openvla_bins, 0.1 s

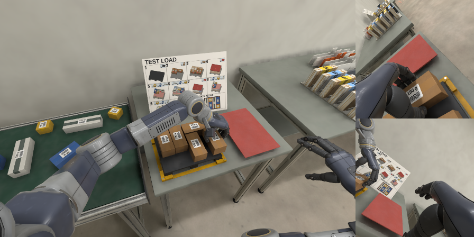R 405 128 528, -22 0 98, -22 -97 -5, 96, tips 15 -12 123, 21 106 124, 4 106 125, -13 107 122, -28 104 102. L 154 80 691, 0 68 73, -96 21 -20, 50, tips 15 -13 124, 21 -78 125, 4 -78 125, -13 -78 122, -28 -74 109. Base. Camera 643, 0 -69 -73

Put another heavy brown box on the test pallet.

128 128 128 128 128 128 255 128 128 128 128 128 128 128 128 128 128 128 128 128 128 128 127 128 128 128 128 128 92 128 128 128 128 128 128 128 128 128 128 128 128 128 128 128 128 128 128
